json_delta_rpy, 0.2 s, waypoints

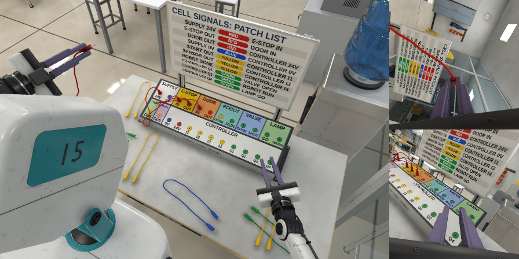R 571 -282 172, 85 49 -17, 52 -80 29, 23. L 414 284 556, 98 -21 2, 8 47 88, 11. Base. Camera 15 -272 981, 55 29 -79, 47 -88 0

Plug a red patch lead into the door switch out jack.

{"right": {"position": {"x": 0.0, "y": -0.3, "z": 0.1}}, "left": {"position": {"x": -14.0, "y": -32.5, "z": 14.0}, "rotation": {"roll": 0.0, "pitch": -0.1, "yaw": -0.1}, "grip": 0.00}, "base": {"forward": 0.1, "left": 0.1, "turn_left": 0.0}}
